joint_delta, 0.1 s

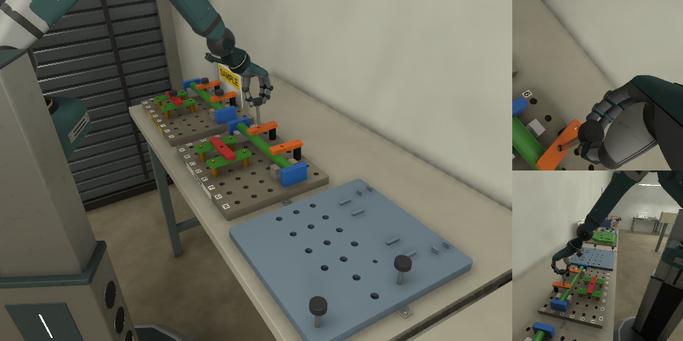R joints 53 46 100 -3 -2, 438 -484 1026, -1 -1 -100, 61 -79 1, 24, tips 15 27 124, 24 67 125, 7 67 125. Torso joints 814. Base. Camera -733 -509 1529, 84 3 -54, 0 -100 -6

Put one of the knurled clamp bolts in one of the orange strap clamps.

R502501503495517485t502518495i498490497m500493497 B500500500
